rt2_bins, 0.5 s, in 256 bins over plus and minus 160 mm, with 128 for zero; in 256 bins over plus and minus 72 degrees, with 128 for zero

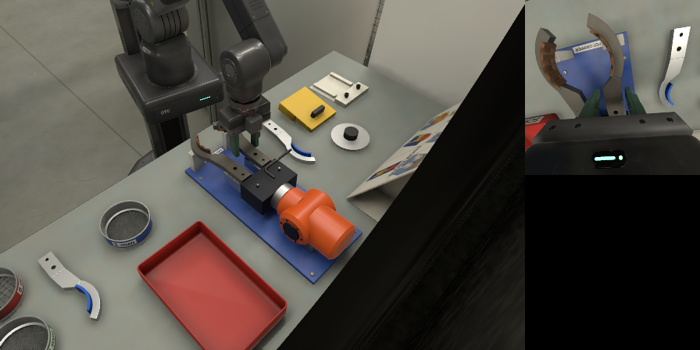R 495 22 83, 0 -1 -100, -12 99 -1, 45. Base. Camera 1059 -277 723, -55 34 -76, 51 86 2

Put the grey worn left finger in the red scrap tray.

0 129 127 128 128 128 128 187 128 128 128
